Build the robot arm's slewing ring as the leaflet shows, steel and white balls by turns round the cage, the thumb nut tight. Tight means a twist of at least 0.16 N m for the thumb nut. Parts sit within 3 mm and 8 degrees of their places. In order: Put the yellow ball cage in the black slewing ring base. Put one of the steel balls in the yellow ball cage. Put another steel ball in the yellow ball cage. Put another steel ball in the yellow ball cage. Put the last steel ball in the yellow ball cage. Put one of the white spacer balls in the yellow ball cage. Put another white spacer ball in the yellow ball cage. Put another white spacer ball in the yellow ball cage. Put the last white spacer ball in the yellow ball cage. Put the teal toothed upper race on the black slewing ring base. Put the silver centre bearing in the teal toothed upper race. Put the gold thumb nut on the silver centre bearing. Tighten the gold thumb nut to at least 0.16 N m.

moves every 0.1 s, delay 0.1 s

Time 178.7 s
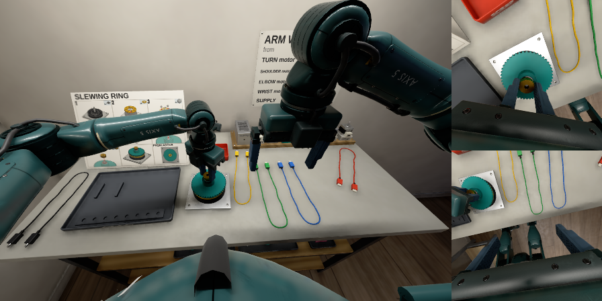C542 R529559304500600500600500506110e599532302 L485600330501600500579499439030e415546302

hold
L499500500500500500516
hold
L500500500
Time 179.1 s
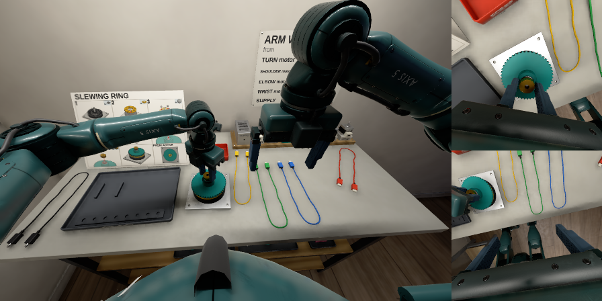C542 R529559304500600500600500506110e599532302 L485600330501600500579499439038e415546302

hold
hold
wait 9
L500500500500500500493
hold
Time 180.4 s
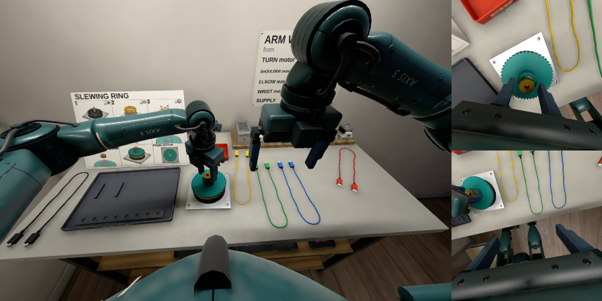C542 R529559304500600500600500506110e599532302 L485600330501600500579499439046e415546302

hold
L500500500500500500493
hold
L500500500500500500493
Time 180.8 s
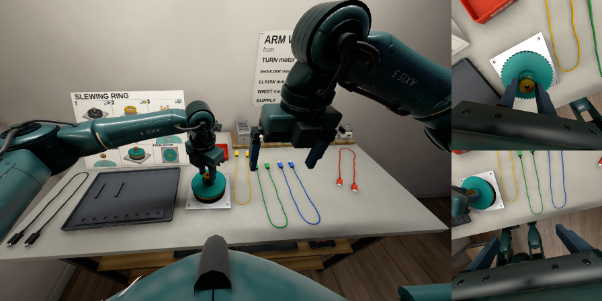C542 R529559304500600500600500506110e599532302 L485600330501600500579499439032e415546302

hold
hold
hold
L500500500500500500493
L500500500500500500504
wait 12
L500500500500500500516
hold
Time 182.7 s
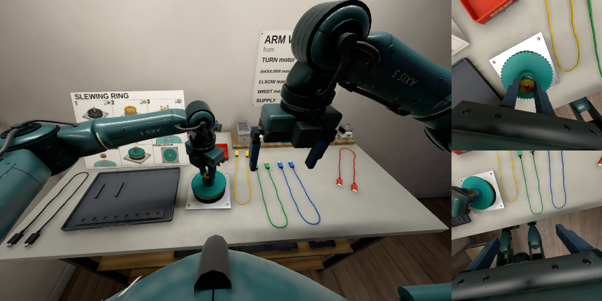C542 R529559304500600500600500506110e599532302 L485600330501600500579499439030e415546302

hold
hold
hold
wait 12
L500500500500497500500
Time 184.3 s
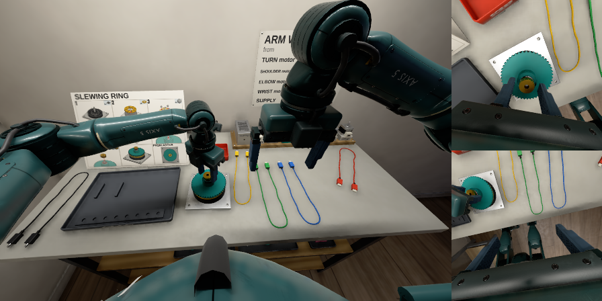C542 R529559304500600500600500506110e599532302 L485600330501600500579499439046e415546302

L500500500500486500500
L500500500500475500500
L500500500500469500500
L500500500500469500500
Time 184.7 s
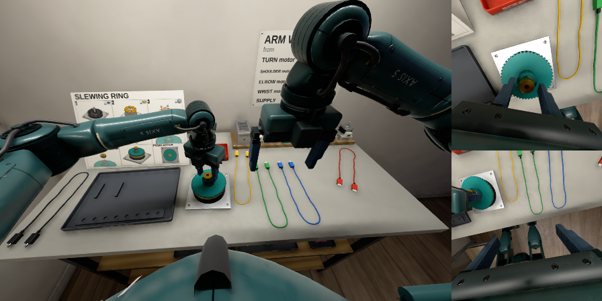C542 R529559304500600500600500506110e599532302 L485600330501600501592499461046e415546302

L500500500499469500500
L500500500499469500500
L500500500500469500500
L500500500500469500500
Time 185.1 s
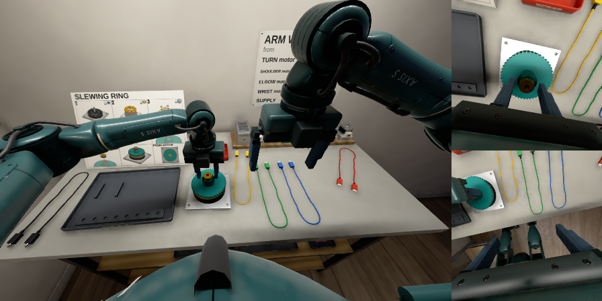C542 R529559304500600500600500506110e599532302 L485600330501600500600499506046e415547302

L500500500500469500500
L500500500500468500500
L500500499500469500500
L500500500500469500500
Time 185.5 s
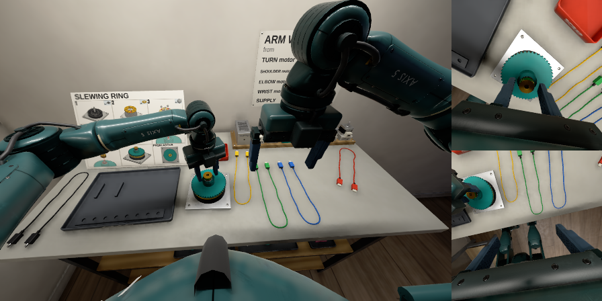C542 R529559304500600500600500506110e599532302 L485600330500600500586499550046e415548302

L500500500500469500500
L500500500500469500500
L500500500500469500500
L500500500499469500500
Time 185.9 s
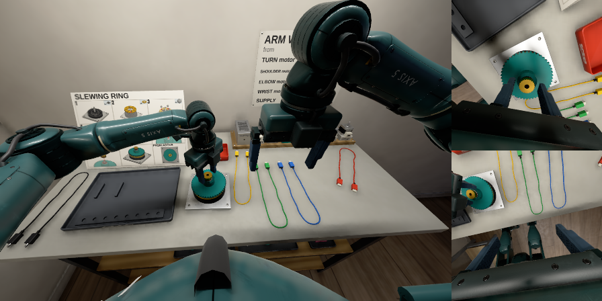C542 R529559304500600500600500506110e599532302 L485600330500600500555499584046e415549302

L500500500499468500500
L500500500500468500500
L500500500500469500500
L500500500500469500500
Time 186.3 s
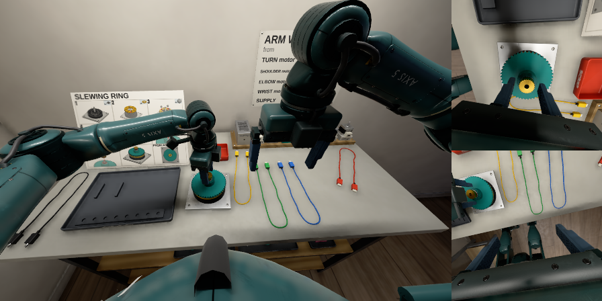C542 R529559304500600500600500506110e599532302 L485600330500600500511500599046e415549302

L500500501500469500500
L500500500500469500500
L500500500500469500500
L500500500500469500500
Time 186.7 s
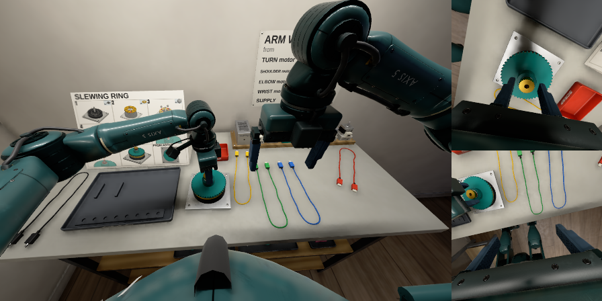C542 R529559304500600500600500506110e599532302 L485600330500600500466500594046e415550302

L500500500500469500500
L500500500500469500500
L500500500500472500500
L500500500500483500500
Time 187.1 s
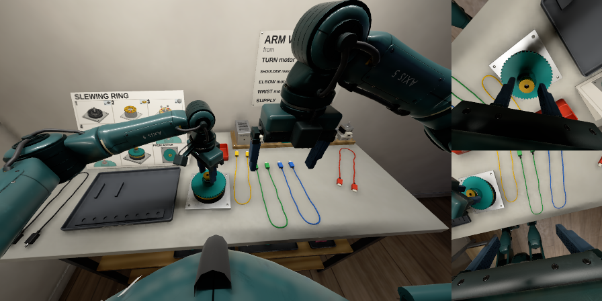C542 R529559304500600500600500506110e599532302 L485600330500600500427500569046e416551301

L500500500500494500500
hold
hold
L500501499
hold
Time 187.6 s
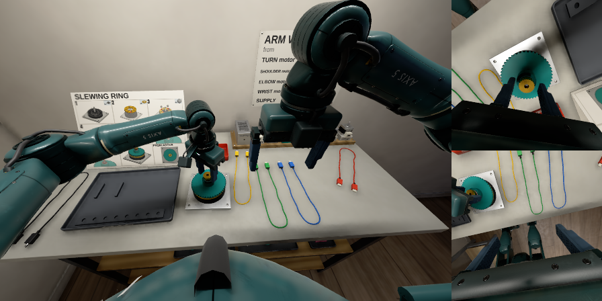C542 R529559304500600500600500506110e599532302 L485600330500600500421500561046e416552301

L500500500
hold
hold
L500500500500500500493
hold
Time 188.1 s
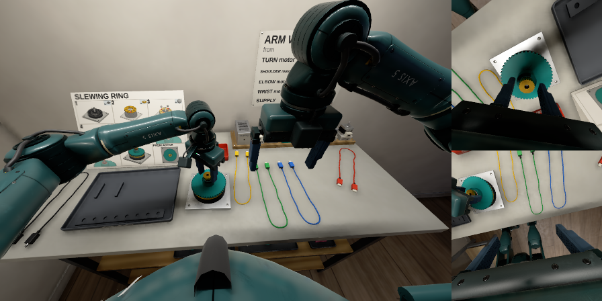C542 R529559304500600500600500506110e599532302 L485600330500600500421500561046e416552301

L500500500500500500493
L500500500500500500493
L500500500500500500493
L500500500500500500493
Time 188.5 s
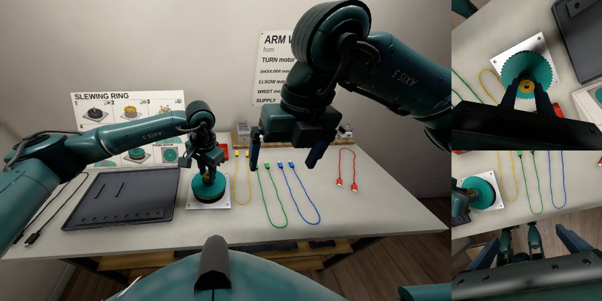C542 R529559304500600500600500506110e599532302 L485600330500600500421500561030e416552301

hold
hold
L500500500500500500493
L500500500500500500504
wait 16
L500500500500502500500
L500500500500507500500
L500500500500513500500
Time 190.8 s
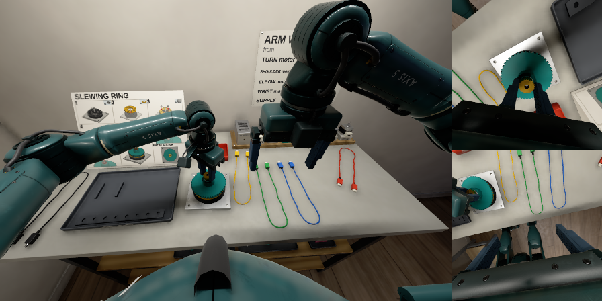C542 R529559304500600500600500506110e599532302 L485600330500600500422500563030e416552301

L500500500500515500500
L500500500500516500500
L500500500500516500500
L500500500500516500500
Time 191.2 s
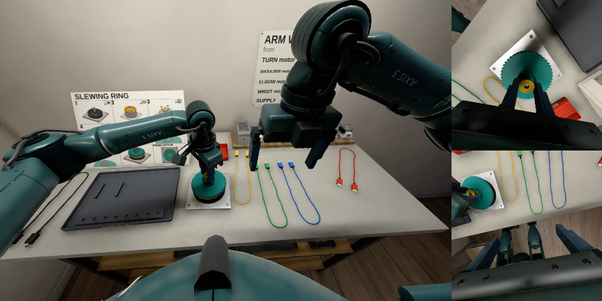C542 R529559304500600500600500506110e599532302 L485600330500600500438500579030e415551301

L500500500500515500500
L500500500500515500500
L500500500500516500500
L500500500500516500500
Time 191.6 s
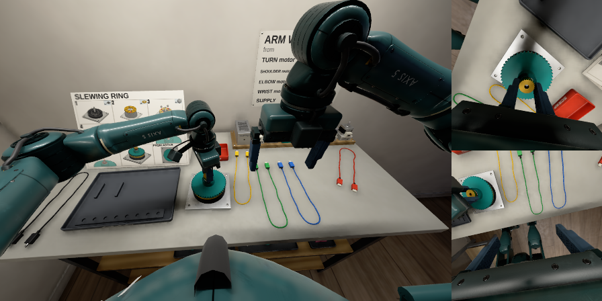C542 R529559304500600500600500506110e599532302 L485600330500600500458500591030e415551301

L500500500500515500500
L500500500500515500500
L500500500500515500500
L500500500500516500500
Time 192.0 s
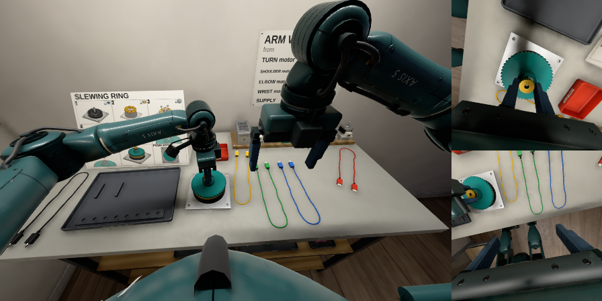C542 R529559304500600500600500506110e599532302 L485600330500600500480500598030e415550302

L500500500500516500500
L500500500500515500500
L500500500500515500500
L500500500500514500500
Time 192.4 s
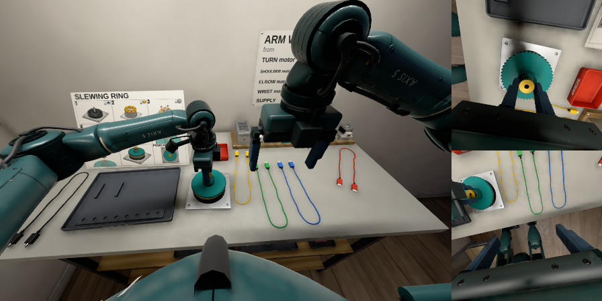C542 R529559304500600500600500506110e599532302 L485600330500600500503500600030e415550302

L500500500500509500500
hold
hold
L500500500501503500500
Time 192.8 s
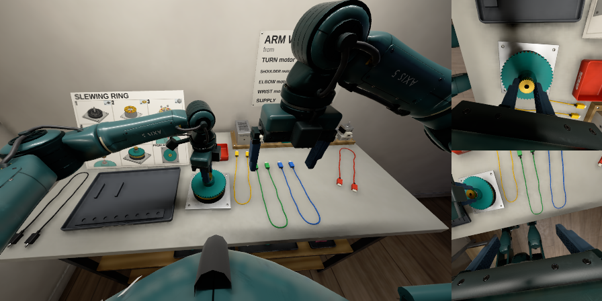C542 R529559304500600500600500506110e599532302 L485600330500600500514500599030e415550302

L500500500501517500500
L500500500500530500500
L500500500500536500500
L500500500500538500500
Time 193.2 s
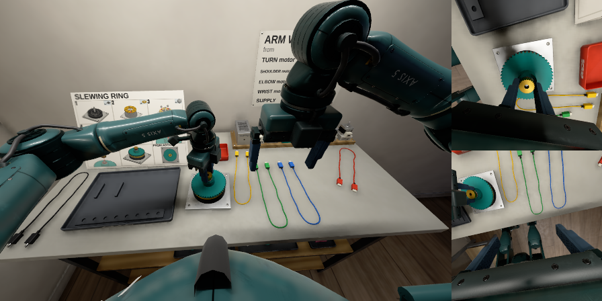C542 R529559304500600500600500506110e599532302 L485600330500600500542500591030e415549302

L500500500500538500500
L500500500501537500500
L500500500500537500500
L500500500500538500500
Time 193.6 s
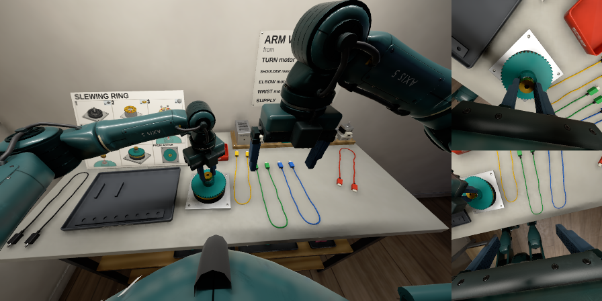C542 R529559304500600500600500506110e599532302 L485600330500600500584500554030e415548302

L500500500500538500500
L500500500500538500500
L500500500500538500500
L500500500500538499500
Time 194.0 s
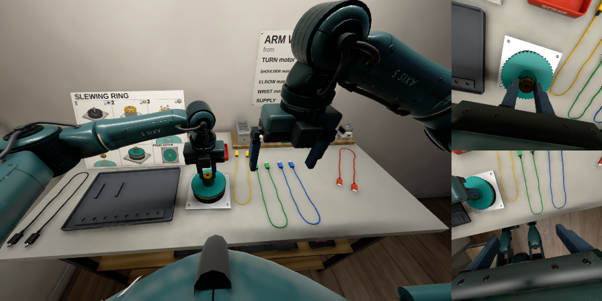C542 R529559304500600500600500506110e599532302 L485600330500600500600500501030e415547302

L500500500500537500500
L500500500501537500500
L500500500501534500500
L500500500500521500500
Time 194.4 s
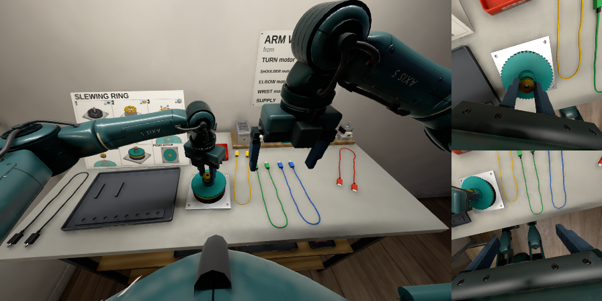C542 R529559304500600500600500506110e599532302 L485600330501600501586500449030e415546302

L500500500500508500500
hold
hold
L500500500500500500517
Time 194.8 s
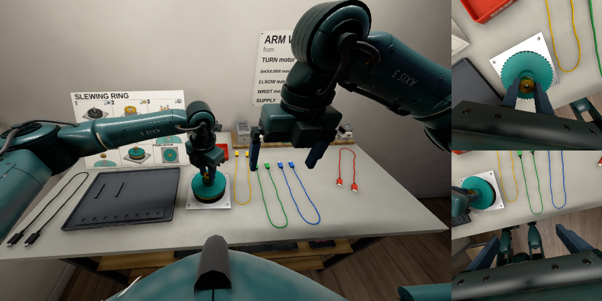C542 R529559304500600500600500506110e599532302 L485600330501600501579500439029e415546302

hold
hold
hold
hold
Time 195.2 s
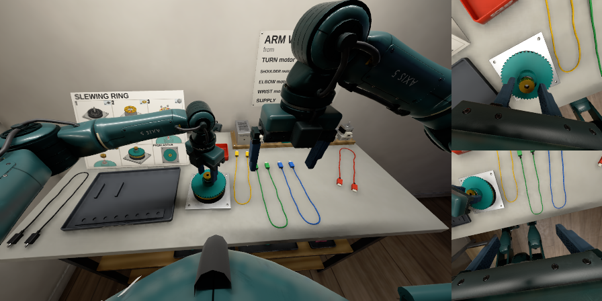C542 R529559304500600500600500506110e599532302 L485600330501600501579500439046e415546302

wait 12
L500500500500497500500
L500500500500486500500
L500500500500475500500
L500500500500469500500
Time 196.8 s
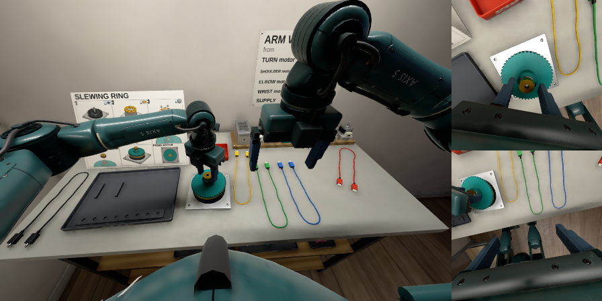C542 R529559304500600500600500506110e599532302 L485600330501600501587500450046e415546302

L500500500500469500500
L500500500499469500500
L500500500499468500500
L500500500500469500500
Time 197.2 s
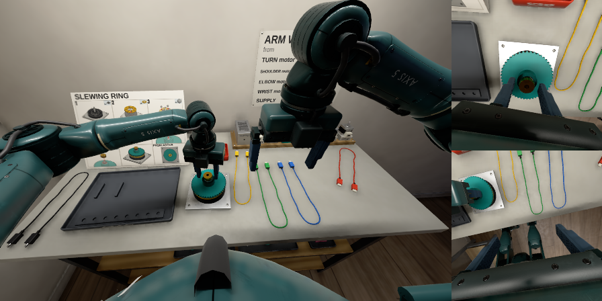C542 R529559304500600500600500506110e599532302 L485600330500600500600500494046e415547302

L500500500500469500500
L500500500500468500500
L500500500500469500500
L500500500500469500500
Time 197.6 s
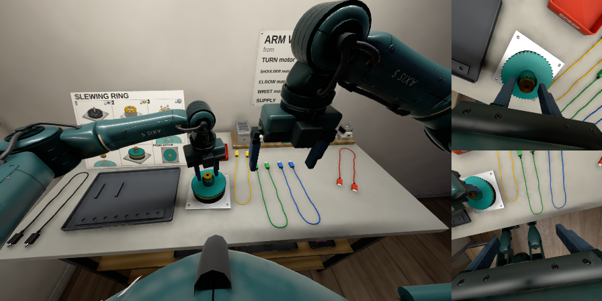C542 R529559304500600500600500506110e599532302 L485600330500600500589500545046e415548302

L500500500500469500500
L500500500500469500500
L500500499500469500500
L500500499500469500500
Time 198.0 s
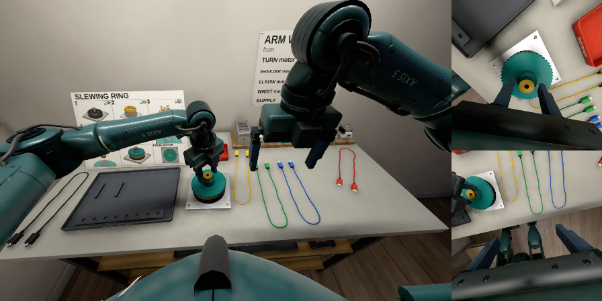C542 R529559304500600500600500506110e599532302 L485600330500600500564500577046e415548302

L500500500499468500500
L500500501499468500500
L500500500500469500500
L500500500500469500500
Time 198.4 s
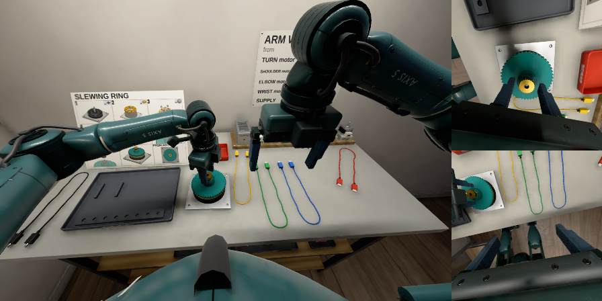C542 R529559304500600500600500506110e599532302 L485600330500600499522501597046e416549302

L500500500500469500500
L500500500500469500500
L500500500500469500500
L499500500500469500500
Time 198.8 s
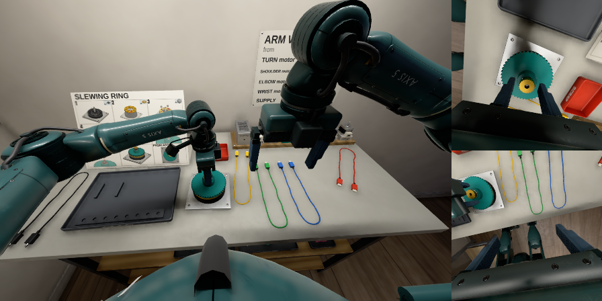C542 R529559304500600500600500506110e599532302 L485600330500600499476501597046e415550302

L499500500500469500500
L500500500500469500500
L500500500500469500500
L500500500500472500500
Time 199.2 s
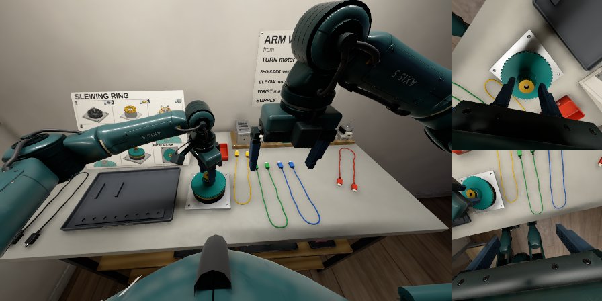C542 R529559304500600500600500506110e599532302 L485600330501600500436501577046e415551301

L500501500500483500500
L501501500500494500500
L501500500
hold
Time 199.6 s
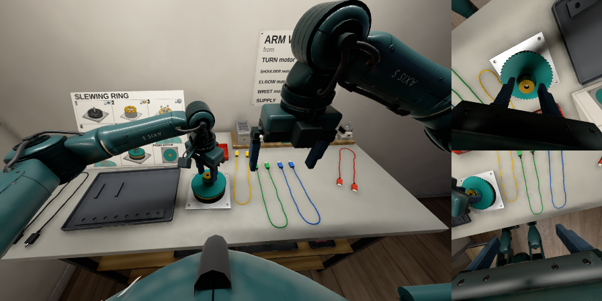C542 R529559304500600500600500506110e599532302 L485600330501600500421501561046e415552301

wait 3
L500500500500500500493
hold
hold
L500500500500500500493
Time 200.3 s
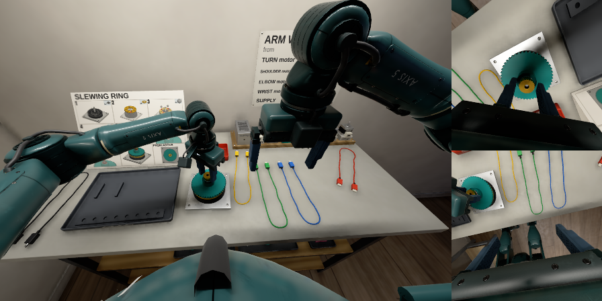C542 R529559304500600500600500506110e599532302 L485600330501600500421501561039e415552301

hold
L500500500500500500493
hold
hold
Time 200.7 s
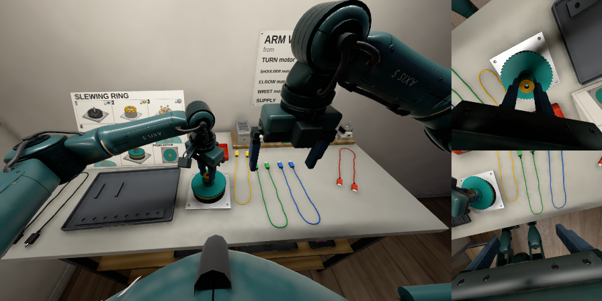C542 R529559304500600500600500506110e599532302 L485600330501600500421501561029e415552301

hold
L500500500500500500493
L500500500500500500504
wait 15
L500500500500504500500
L500500500500518500500
L500500500500533500500
L500500500500537500500
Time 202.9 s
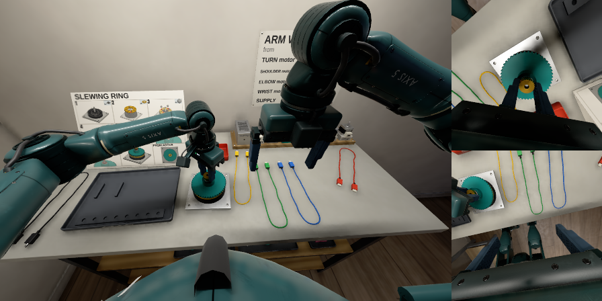C542 R529559304500600500600500506110e599532302 L485600330501600500428501569029e415552301

L500500500500500500500
L500500500500485500504
hold
hold
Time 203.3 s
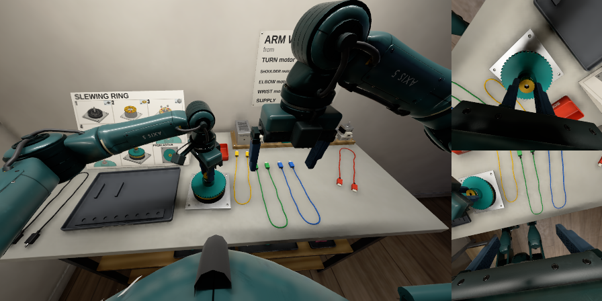C542 R529559304500600500600500506110e599532302 L485600330501600500438501579029e415551301

L500500500500500500504
L500500500500500500517
hold
hold
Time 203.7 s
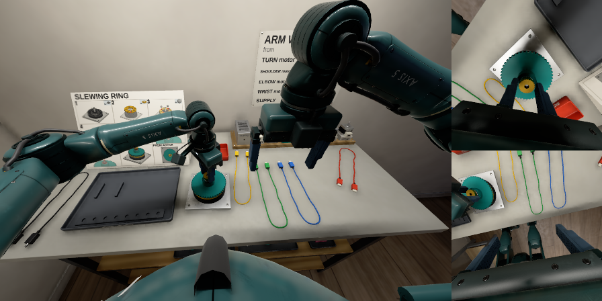C542 R529559304500600500600500506110e599532302 L485600330501600500438501579043e415551301

hold
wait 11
L500500500500499500500
hold
L500500500500499500500
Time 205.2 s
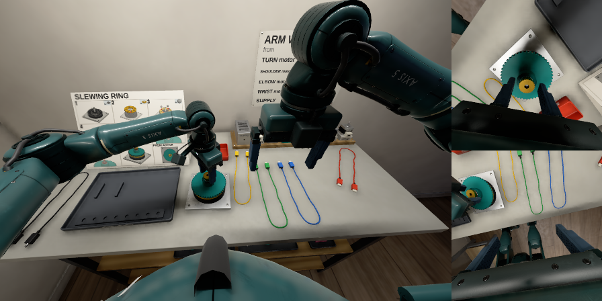C542 R529559304500600500600500506110e599532302 L485600330501600500438501578046e415551301

L500500500500499500500
hold
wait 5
L500500500500500500493
hold
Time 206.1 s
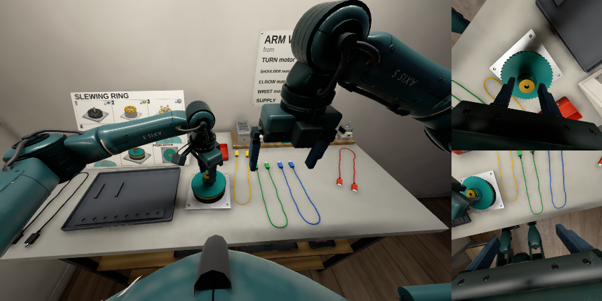C542 R529559304500600500600500506110e599532302 L485600330501600500437501578046e415551301

L500500500500500500493
hold
L500500500500500500493
hold
